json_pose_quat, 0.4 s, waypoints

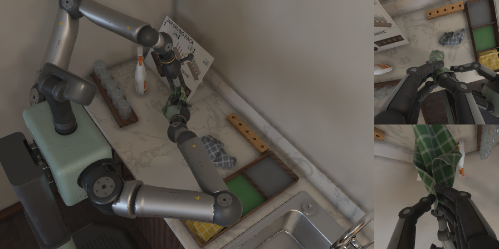R 519 29 1236, 56 75 -34, -80 60 1, 1, tips 0 -11 146, 23 4 147, 0 8 148, -23 3 147. L 543 76 1286, 29 -10 -95, -33 -94 0, 0, tips 0 2 143, 23 5 144, 0 -12 149, -23 4 144. Base. Camera -118 -777 2320, 42 49 -76, 81 -58 8
{"right": {"position": [0.519, 0.029, 1.236], "rotation": [0.512, -0.362, 0.734, 0.261], "gripper": 0.001, "thumb": [0.000, -0.011, 0.146], "index": [0.023, 0.004, 0.147], "middle": [0.000, 0.008, 0.148], "ring": [-0.023, 0.003, 0.147]}, "left": {"position": [0.543, 0.076, 1.286], "rotation": [0.024, 0.974, -0.166, 0.151], "gripper": 0.000, "thumb": [0.000, 0.002, 0.143], "index": [0.023, 0.005, 0.144], "middle": [0.000, -0.012, 0.149], "ring": [-0.023, 0.004, 0.144]}, "base": [0.000, 0.000, 0.000]}

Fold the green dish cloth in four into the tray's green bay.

{"right": {"gripper": 0.000, "thumb": [0.000, 0.001, 0.141], "index": [0.023, -0.001, 0.145], "middle": [0.000, -0.001, 0.145], "ring": [-0.023, -0.001, 0.145]}, "left": {"position": [0.543, 0.077, 1.286], "thumb": [0.000, -0.006, 0.139], "index": [0.023, 0.004, 0.145], "middle": [0.000, 0.000, 0.144]}}
